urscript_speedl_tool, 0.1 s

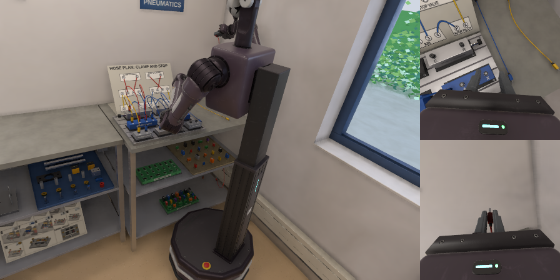R 88 299 1931, -62 38 69, 78 42 46, 13. L -44 643 1498, -6 82 57, 99 0 10, 40. Base. Camera 1612, 7 51 86, 99 -14 0

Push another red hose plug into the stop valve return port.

speedl(in_tool([0.000, 0.000, 0.000, 0.00, 0.00, 0.00]), a=5) # right
rq_move(255) # right
speedl(in_tool([0.000, 0.000, 0.000, 0.00, 0.00, 0.00]), a=5) # left
rq_move(162) # left
set_base([0.000, 0.000, 0.00])
